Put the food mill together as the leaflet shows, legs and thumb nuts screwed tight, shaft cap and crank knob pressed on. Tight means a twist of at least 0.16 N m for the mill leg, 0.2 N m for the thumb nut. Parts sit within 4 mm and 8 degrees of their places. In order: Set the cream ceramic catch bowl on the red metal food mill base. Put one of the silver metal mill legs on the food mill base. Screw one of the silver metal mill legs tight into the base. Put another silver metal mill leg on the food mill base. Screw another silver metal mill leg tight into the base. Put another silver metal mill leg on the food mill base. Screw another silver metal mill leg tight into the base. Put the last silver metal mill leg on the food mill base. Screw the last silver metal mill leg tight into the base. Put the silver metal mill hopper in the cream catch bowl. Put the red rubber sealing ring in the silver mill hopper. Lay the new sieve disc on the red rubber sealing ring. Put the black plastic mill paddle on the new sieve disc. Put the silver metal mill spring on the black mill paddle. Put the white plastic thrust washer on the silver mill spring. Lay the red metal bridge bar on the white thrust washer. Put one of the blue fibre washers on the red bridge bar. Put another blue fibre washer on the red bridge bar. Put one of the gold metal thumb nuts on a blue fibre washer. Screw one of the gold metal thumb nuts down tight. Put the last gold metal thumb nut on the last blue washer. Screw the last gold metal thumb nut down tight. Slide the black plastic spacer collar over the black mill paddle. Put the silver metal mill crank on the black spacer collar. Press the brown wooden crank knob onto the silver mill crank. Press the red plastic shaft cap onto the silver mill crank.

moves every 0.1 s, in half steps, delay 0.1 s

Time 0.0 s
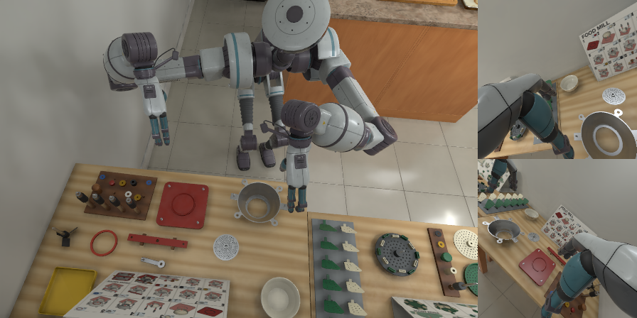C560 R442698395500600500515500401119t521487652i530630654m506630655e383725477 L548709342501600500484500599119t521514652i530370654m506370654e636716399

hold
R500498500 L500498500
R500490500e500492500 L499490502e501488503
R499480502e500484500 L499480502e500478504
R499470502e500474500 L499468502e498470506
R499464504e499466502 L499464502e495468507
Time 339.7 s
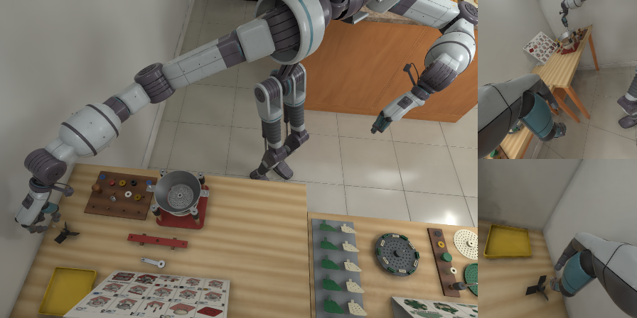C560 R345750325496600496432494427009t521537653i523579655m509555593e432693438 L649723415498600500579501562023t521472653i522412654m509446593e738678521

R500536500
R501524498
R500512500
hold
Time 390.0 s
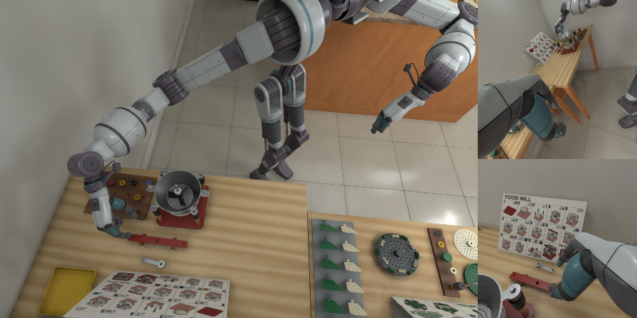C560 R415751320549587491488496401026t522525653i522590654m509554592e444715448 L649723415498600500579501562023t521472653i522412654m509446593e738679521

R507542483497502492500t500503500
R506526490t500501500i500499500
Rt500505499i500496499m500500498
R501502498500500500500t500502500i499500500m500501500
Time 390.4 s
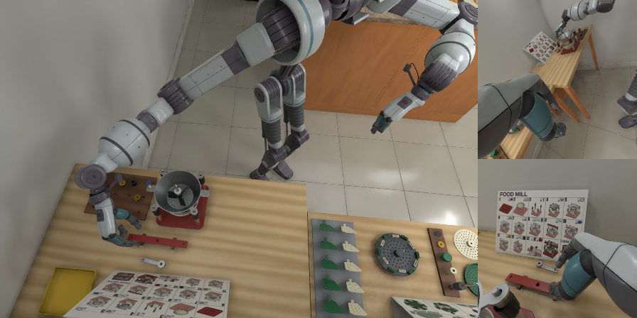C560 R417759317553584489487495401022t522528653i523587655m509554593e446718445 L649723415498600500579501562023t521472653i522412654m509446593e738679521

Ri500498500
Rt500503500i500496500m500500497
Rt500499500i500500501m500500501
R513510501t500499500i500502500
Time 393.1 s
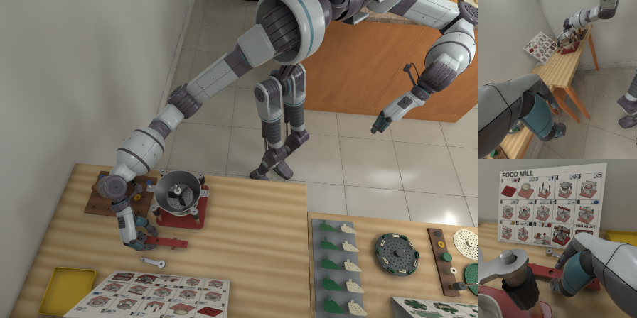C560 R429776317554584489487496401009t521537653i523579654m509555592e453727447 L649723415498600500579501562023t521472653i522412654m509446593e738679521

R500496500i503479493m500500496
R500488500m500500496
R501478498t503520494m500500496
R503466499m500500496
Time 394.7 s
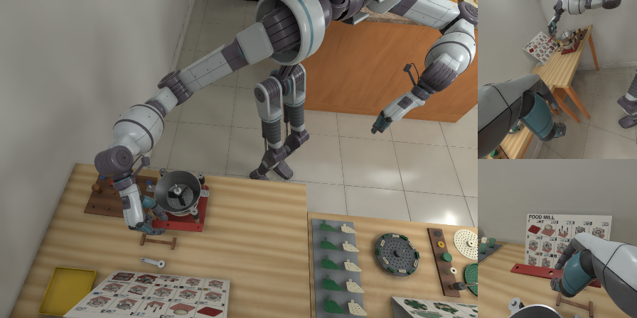C560 R447729323555583489488495401008t520538652i524578654m509555579e445717462 L649723415498600500579501562023t521472653i522412654m509446593e738679521

R489466605500496496500
R482466602
R478468590
R477472575
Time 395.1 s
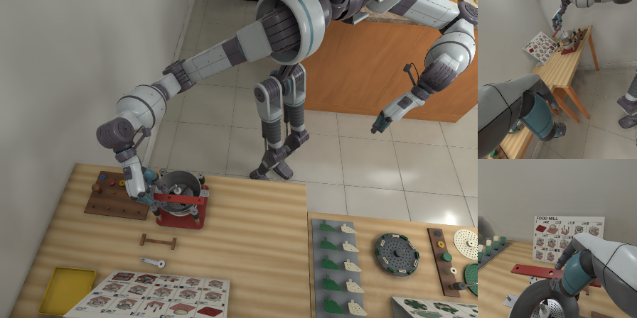C560 R444722343556582489489495401008t520538652i524578654m509555579e448717478 L649723415498600500579501562023t521472653i522412654m509446593e738679521

R479480554t504521494
R486486535501498496500
R491492518
hold
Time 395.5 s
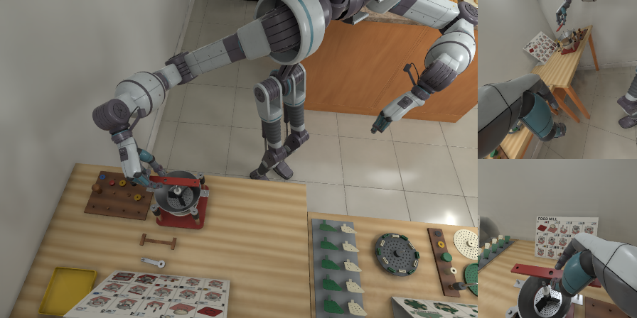C560 R441718353557581490490495401008t521538652i523578654m509555579e448716483 L649723415498600500579501562023t521472653i522412654m509446593e738679521

hold
hold
hold
R513512501503502499500
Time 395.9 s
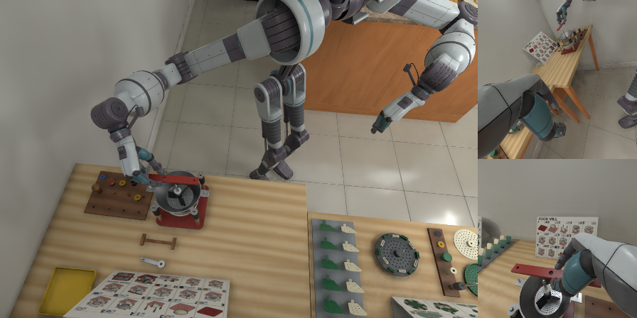C560 R441718354558581490490495401008t521538653i523578654m509555579e448715483 L649723415498600500579501562023t521472653i522412654m509446593e738679521

R526526499
R533534498505504498500
R531530497503504497500
R522524498503504497500
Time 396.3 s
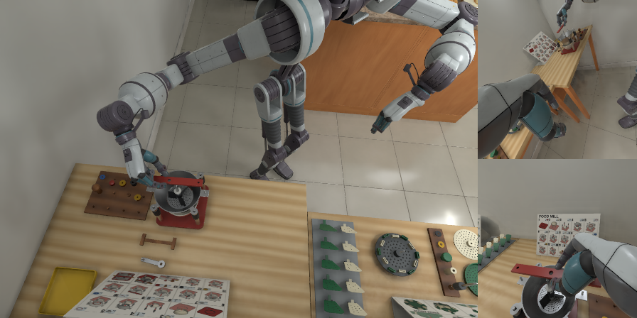C560 R446723354559581491488498401008t521538653i523578654m509555579e451718485 L649723415498600500579501562023t521472653i522412654m509446593e738679521

R511520500
hold
R500504500
R500500500t505521494
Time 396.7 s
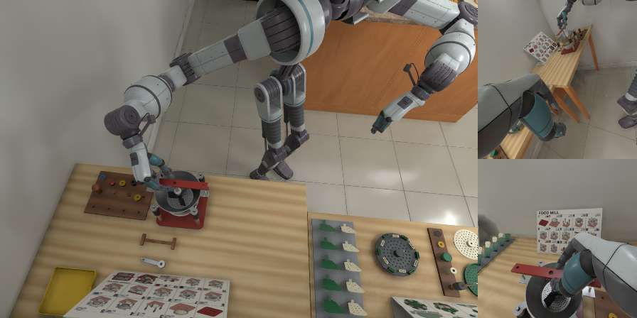C560 R448726354559580491487499401008t521538653i523578654m509555579e452719485 L649723415498600500579501562023t521472653i522412654m509446593e738679521

hold
hold
R500502500
R500506500
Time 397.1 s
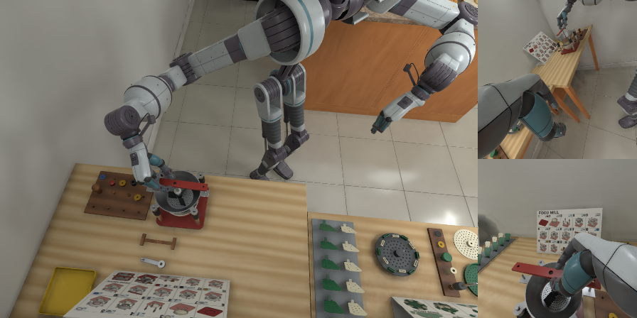C560 R448726353559580491487499401008t522538653i523578654m509555579e452719485 L649723415498600500579501562023t521472653i522412654m509446593e738679521

R500510500
R500510500
R500510500
R500512500
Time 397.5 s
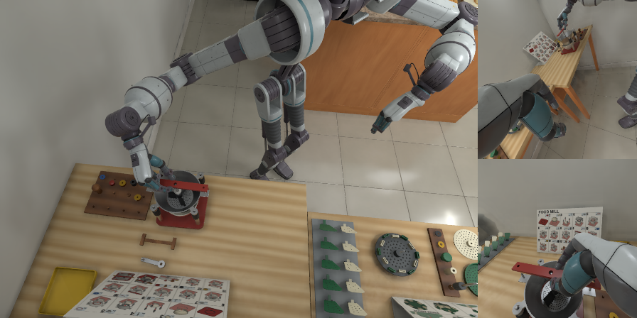C560 R448728353559580491487499401008t522538653i523578654m509555579e453720486 L649723415498600500579501562023t521472653i522412654m509446593e738679521

R500512500
R501512498
R501510498
R501512498
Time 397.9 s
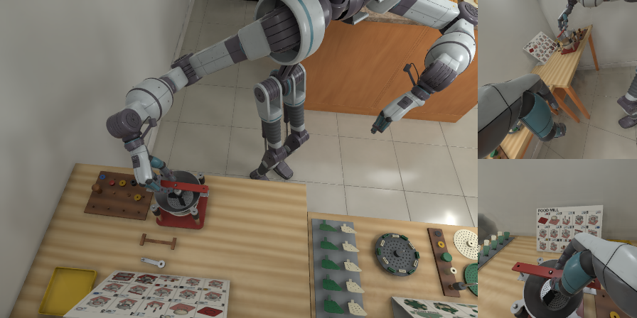C560 R448731353559580491487499401008t522538653i523578654m509555579e454721486 L649723415498600500579501562023t521472653i522412654m509446593e738679521

R500512500
R500512500
R500510500
R500510500
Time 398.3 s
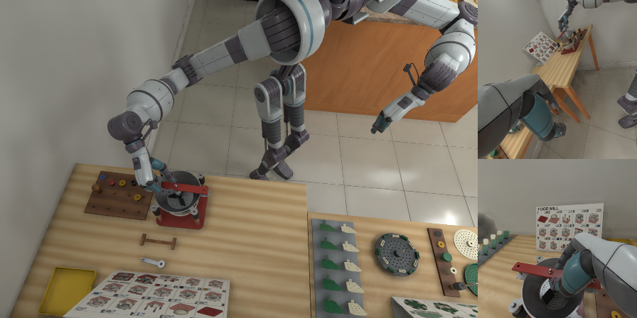C560 R448733353559580491487499401008t522538653i523578654m509555579e454722486 L649723415498600500579501562023t521472653i522412654m509446593e738679521

R500510500
R500498500
R500498500t502521493i503481494
hold
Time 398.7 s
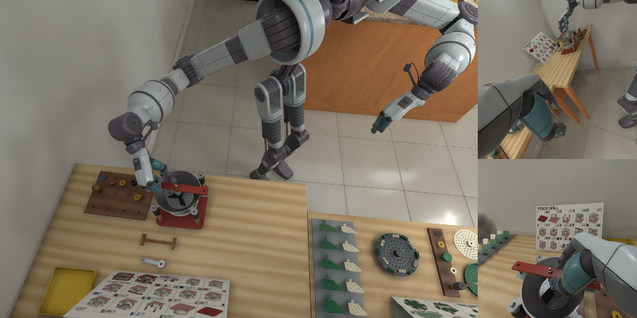C560 R448733353559580491487499401008t523538653i523578654m509555579e454722486 L650723415498600500579501562023t521472653i522412654m509446593e738679521

hold
hold
hold
R500490500
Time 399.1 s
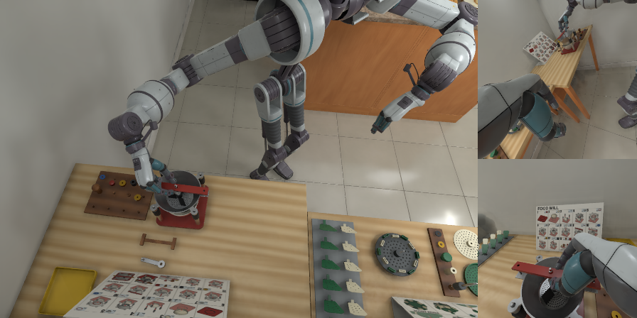C560 R448733353559580491487499401008t522538653i523578654m509555579e454722486 L649723415498600500579501562023t521472653i522412654m509446593e738679521

R500480500
R500474500
R502474501
R502474501
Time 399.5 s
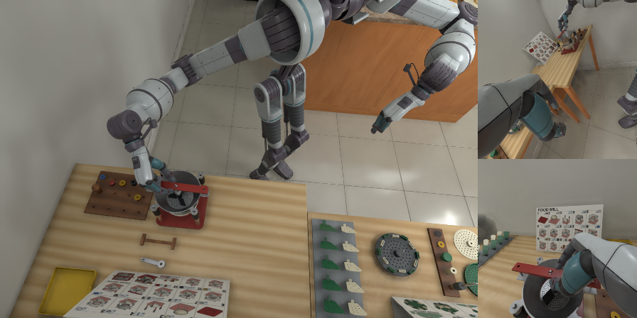C560 R448730353559580491487499401008t522538653i523579654m509555579e453720486 L649723415498600500579501562023t521472653i522412654m509446593e738679521

R500474500
R496476500
R490476503
R476474506
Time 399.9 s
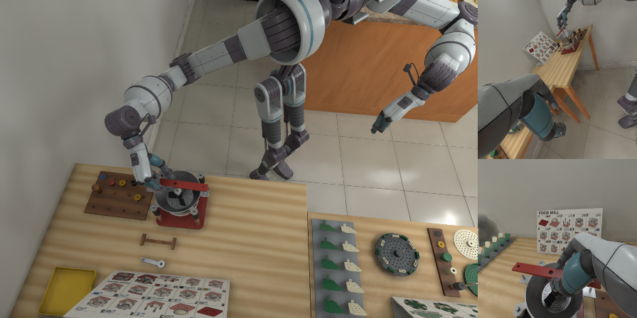C560 R448725353559580491487499401008t522538653i523579654m509555579e451718485 L649723415498600500579501562023t521472653i522412654m509446593e738679521

R463472507
R462476504
R473484504
R486492503
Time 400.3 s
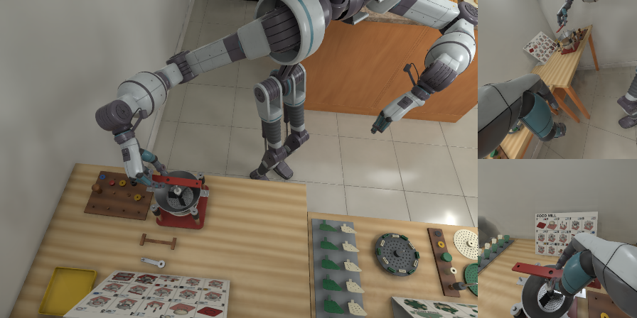C560 R441720354559580491487499401008t522538653i523579654m509555579e448715484 L649723415498600500579501562023t521472653i522412654m509446593e738679521

hold
hold
hold
R514510497498498499500
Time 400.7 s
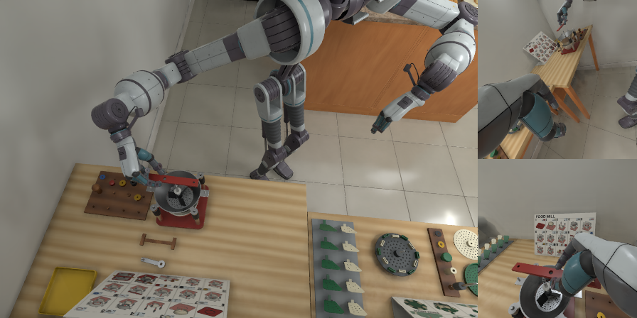C560 R440719355559580491487499401008t522538653i523579654m509555579e448715484 L649723415498600500579501562023t521472653i522412654m509446593e738679521

R528520494497496501500
R537526493496496500500
R534522494496496500500
R525520497
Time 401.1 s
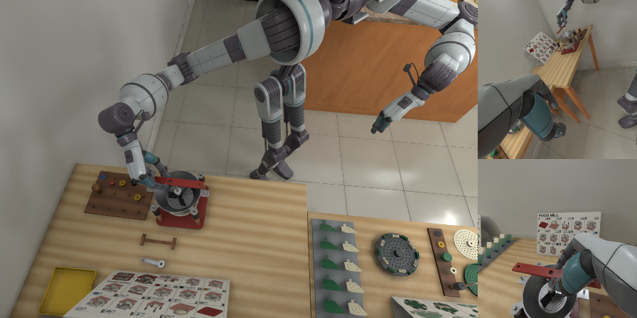C560 R447724353559580491489497401008t522538653i523579654m509555579e451719484 L649723415498600500579501562023t521472653i522412654m509446593e738679521

R511516498
Rt502520493i504480493
R500504500
hold
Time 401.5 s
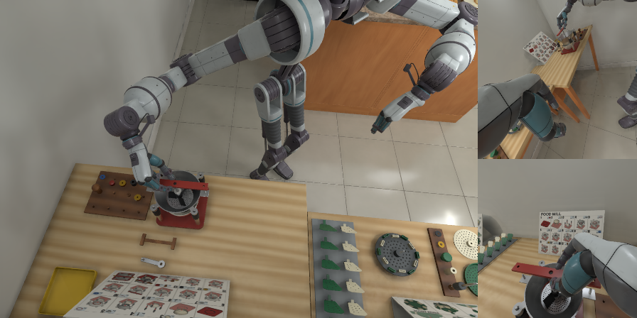C560 R448726353559580491490496401008t521538652i525578654m509555579e452720485 L649723415498600500579501562023t521472653i522412654m509446593e738679521

hold
hold
R500502500
R500506500
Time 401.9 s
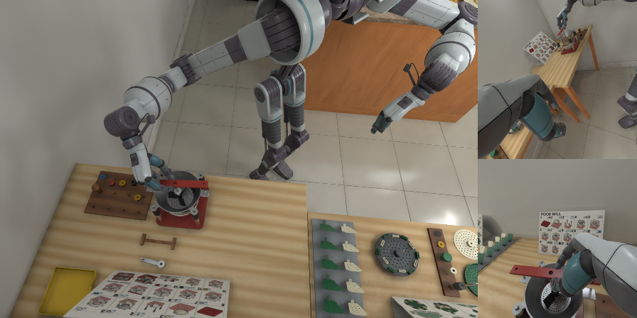C560 R448726353559580491490496401008t521538652i525578654m509555579e453720485 L649723415498600500579501562023t521472653i522412654m509446593e738679521

R500510500
R500512500
R500512500
R500510500499498502500
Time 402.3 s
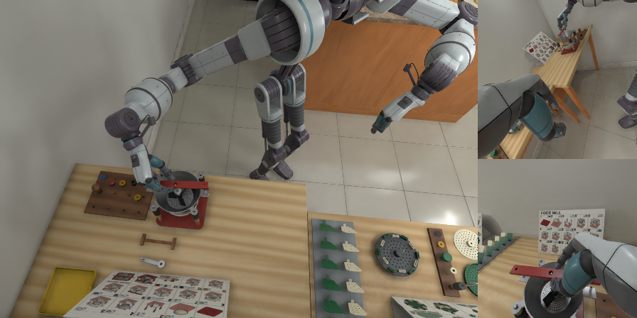C560 R448729353559580491490496401008t521538652i525578654m509555579e453721485 L649723415498600500579501562023t521472653i522412654m509446593e738679521

R500510500
R500510500t505520494i502480494
R499512502
R499512502
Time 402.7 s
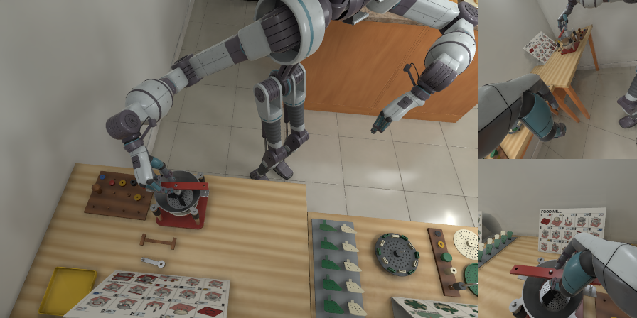C560 R448731353559580491491496401008t522538652i524579655m509555579e454722485 L649723415498600500579501562023t521472653i522412654m509446593e738679521

R500512500
R500512500
R500512500
R500512500
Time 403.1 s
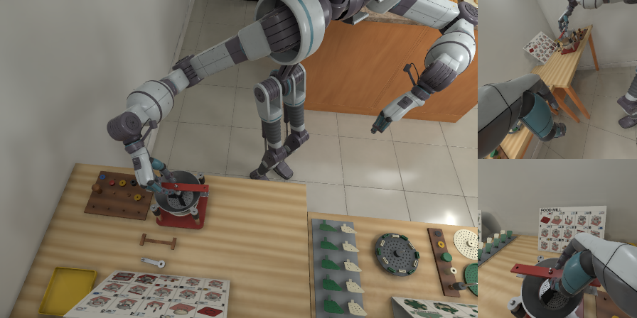C560 R448734353559580491491496401008t522538652i524578655m509555579e455723485 L649723415498600500579501562023t521472653i522412654m509446593e738679521

R500512500
R500498500
hold
hold
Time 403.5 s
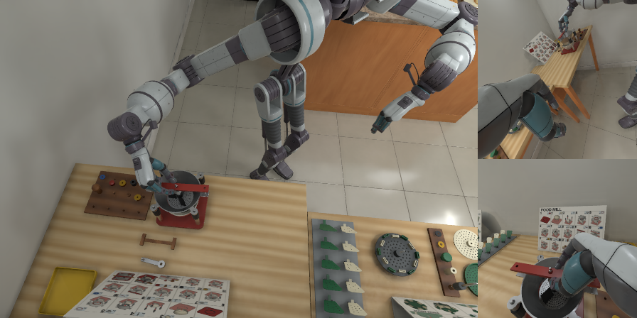C560 R448733353559580491491496401008t523538652i524579655m509555579e455722485 L649723415498600500579501562023t521472653i522412654m509446593e738679521

hold
hold
hold
R499490502
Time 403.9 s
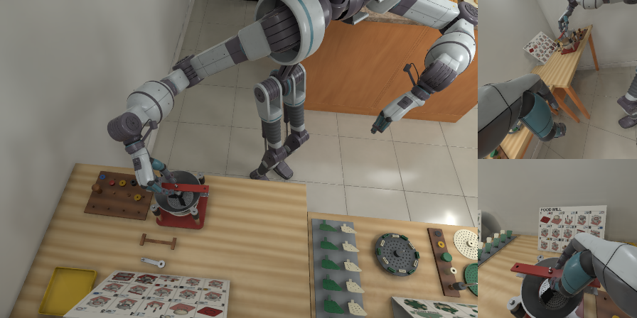C560 R448733353559580491491496401008t523538652i524579655m509555579e455723485 L649723415498600500579501562023t521472653i522412654m509446593e738679521

R499482502
R500474500
R500474500
R500474500
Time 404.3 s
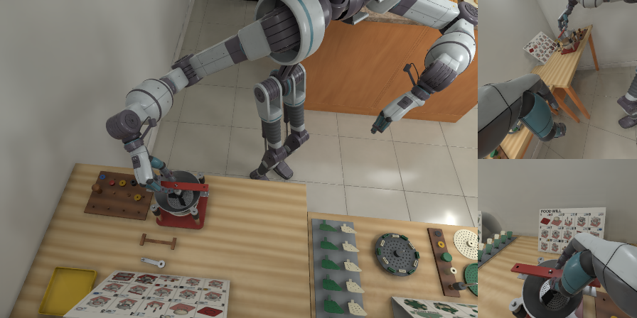C560 R448729353559580491490496401008t523538652i524579655m509555579e453721485 L649723415498600500579501562023t521472653i522412654m509446593e738679521

R500476500
R498476499
R491474501
R474474505
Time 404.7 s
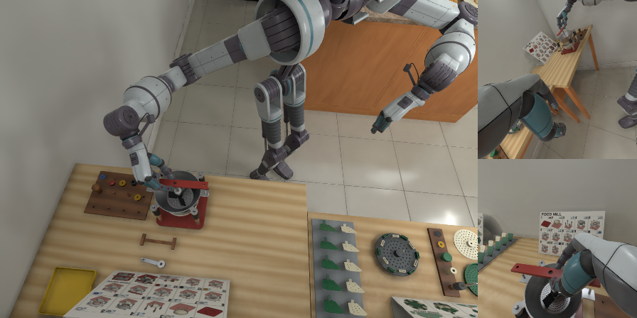C560 R448724353559580491490496401008t523538652i524579655m509555579e452719485 L649723415498600500579501562023t521472653i522412654m509446593e738679521

R463474507
R463478507
R473482504
hold
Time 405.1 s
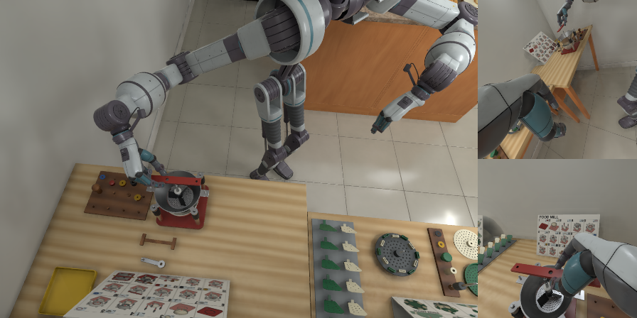C560 R441720355559580491490496401008t523538652i524579655m509555579e449716484 L649723415498600500579501562023t521472653i522412654m509446593e738679521

hold
hold
hold
hold
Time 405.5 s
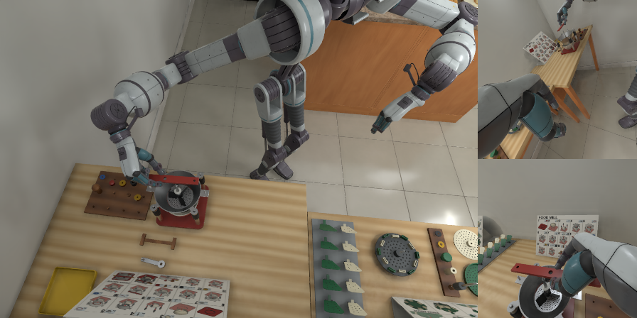C560 R440720355559580491490496401008t523538652i524579655m509555579e449716484 L649723415498600500579501562023t521472653i522412654m509446593e738679521

R511508498501502498500
R527518496499504497500
R536524495498504499500
R534522496498504499500
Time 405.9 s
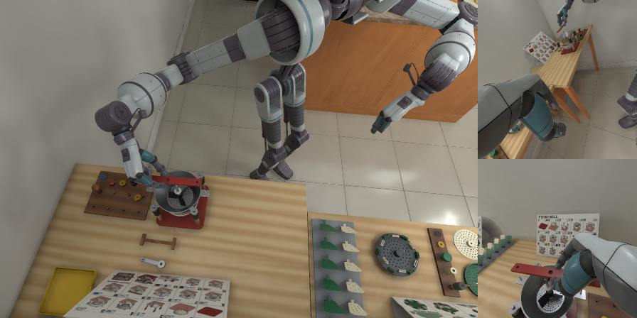C560 R445723354559580489488495401008t523538652i524579655m509555579e451718485 L649723415498600500579501562023t521472653i522412654m509446593e738679521

R522520498498502499500
R511516500498502499500
R503510499
hold
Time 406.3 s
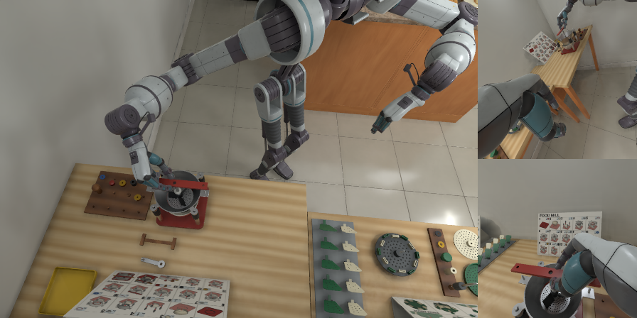C560 R448726354559580488487495401008t523538652i524579655m509555579e454721486 L649723415498600500579501562023t521472653i522412654m509446593e738679521

hold
hold
hold
R502504501
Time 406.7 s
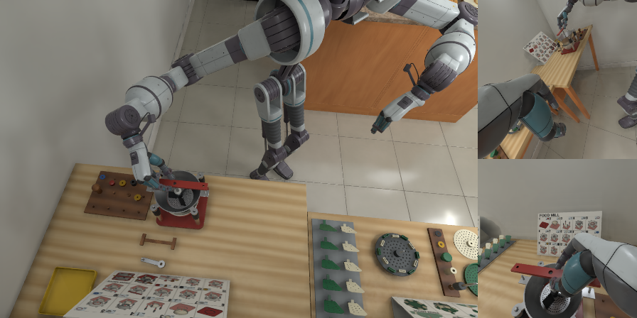C560 R448726353559580488487495401008t523538652i524579655m509555579e454721486 L649723415498600500579501562023t521472653i522412654m509446593e738679521

R502508501
R502512501t502519494i503479493
R500510500
R500512500
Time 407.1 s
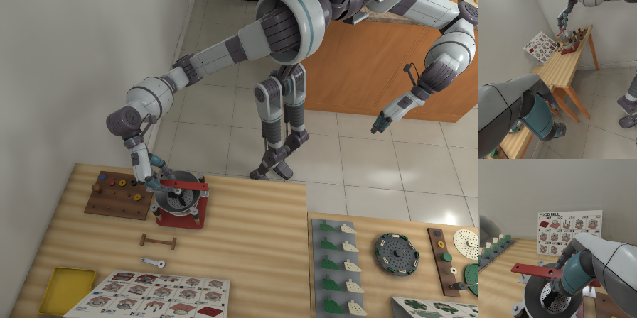C560 R448728353559580488487495401008t522538652i524578655m509555579e455722486 L649723415498600500579501562023t521472653i522412654m509446593e738679521

R500512500
R500512500
R499510502
R499512502
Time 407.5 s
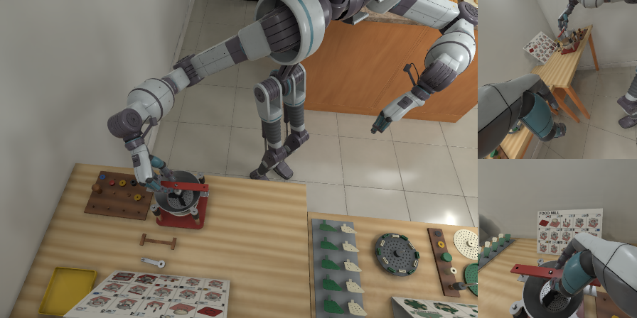C560 R448730353559580488487494401008t522538652i524578655m509555579e455723486 L649723415498600500579501562023t521472653i522412654m509446593e738679521

R500512500
R500512500
R500510500
R500512500
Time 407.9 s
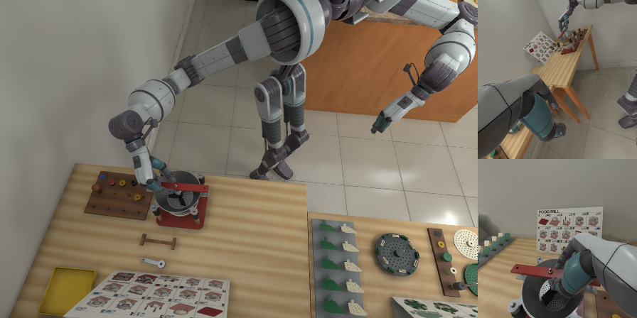C560 R448733354559580488487495401008t522538652i524578655m509555579e456724487 L649723415498600500579501562023t521472653i522412654m509446593e738679521

R500512500
R500512500
R500510500
R500510500
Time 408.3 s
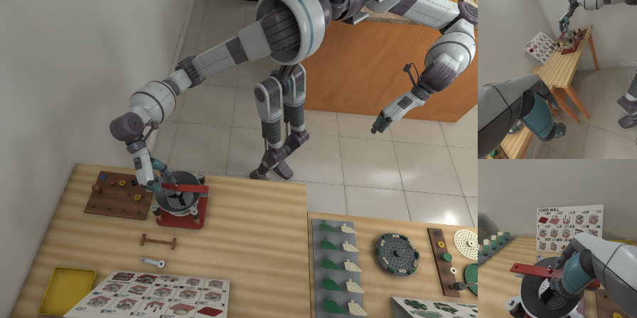C560 R448736354559580488487495401008t522538652i524578655m509555579e457724487 L649723415498600500579501562023t521472653i522412654m509446593e738679521

R498510499
R498512499
R500512500
R500500500
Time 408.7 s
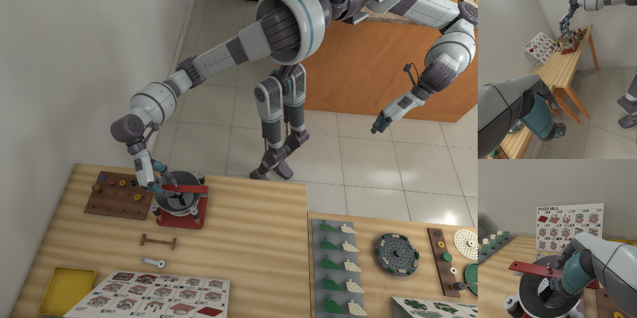C560 R448737353559579488487494401008t523538652i525578655m509555579e458725487 L649723415498600500579501562023t521472653i522412654m509446593e738679521

hold
hold
hold
hold
hold
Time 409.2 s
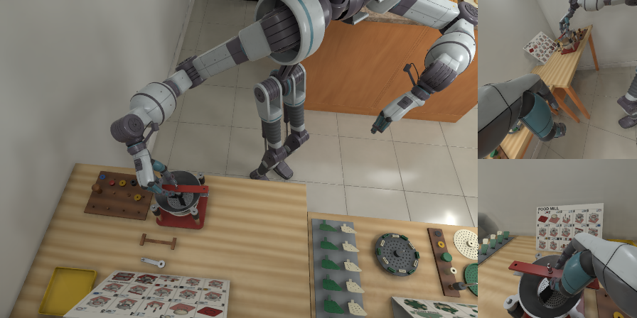C560 R448737353559580488487495401008t522538652i525578655m509555579e458725487 L649723415498600500579501562023t521472653i522412654m509446593e738679521

hold
hold
R500504500
hold
R500506500
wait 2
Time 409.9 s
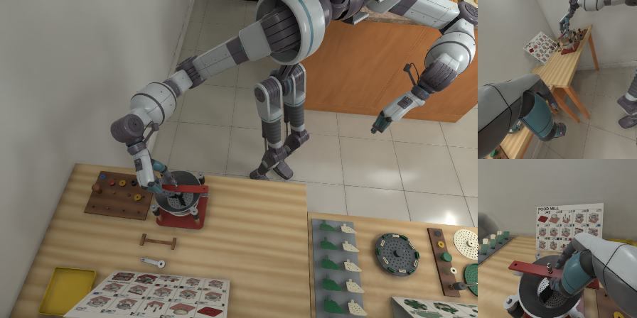C560 R448737354559579488487494401008t523538652i525579655m509555579e458725487 L649723415498600500579501562023t521472653i522412654m509446593e738679521

R500506500
hold
R502508501
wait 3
R500508500
R498508499501498503500
hold
R499510497
hold
